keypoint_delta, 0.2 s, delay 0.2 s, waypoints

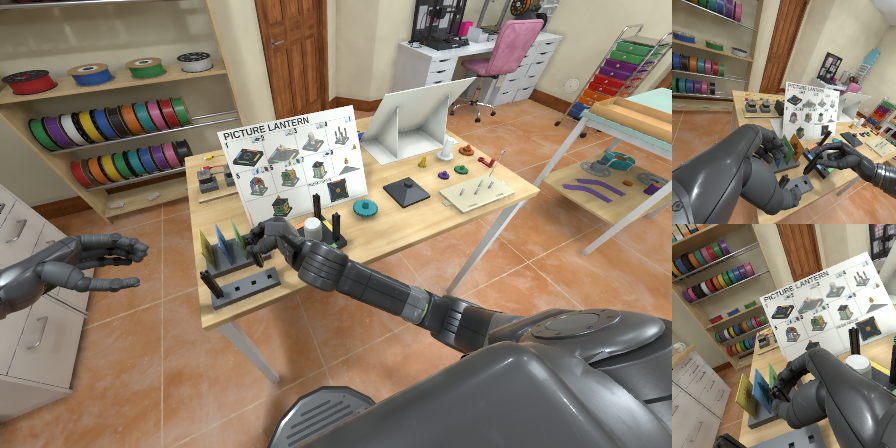R -188 450 347, -85 53 7, 6 -3 100, 11, tips 15 31 124, 24 57 125, 7 58 125, -10 40 58, -21 40 52. L -337 355 225, 79 57 25, 30 0 -95, 50, tips 15 -14 124, 21 -79 126, 4 -79 125, -12 -80 122, -28 -82 109. Base. Head -23 48. Camera 1466, 0 75 67, 100 0 0

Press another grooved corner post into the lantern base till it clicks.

R517498502505499557513500534t501514496i499493498m499494498r499501499l501500500 L499501500500499506502499497t500500500i500500500m500499500l500499500 B500499500
